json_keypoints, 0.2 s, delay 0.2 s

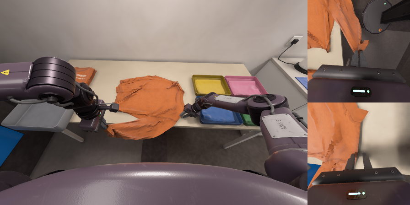R 534 -229 22, 3 47 -88, -30 -84 -46, 24. L 314 214 345, 0 0 -100, -100 6 0, 3. Base. Head 0 55. Camera 125 0 792, 57 0 -82, 0 -100 0
{"right": {"points": [531.0, -285.6, 127.6, 540.6, -210.8, 31.7, 527.5, -247.4, 11.8]}, "left": {"points": [314.0, 214.1, 464.9, 302.3, 214.8, 345.0, 325.4, 213.5, 344.9]}, "base": [0.0, 0.0, 0.000], "head": [0.000, 0.961]}

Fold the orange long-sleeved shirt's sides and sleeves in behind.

{"right": {"points": [530.9, -288.3, 132.2, 540.6, -213.6, 36.2, 527.3, -250.5, 16.2]}, "left": {"points": [314.2, 213.9, 465.1, 304.0, 214.5, 345.1, 323.9, 213.4, 345.1]}, "base": [-0.2, -0.1, 0.000]}
